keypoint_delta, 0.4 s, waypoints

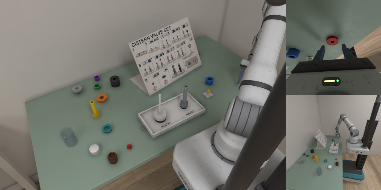R 497 791 849, -24 89 -39, 85 0 -53, 56. Base. Camera 1627, -5 70 71, 100 7 0

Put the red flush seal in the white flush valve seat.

R499520502500500500500500500 B500500500
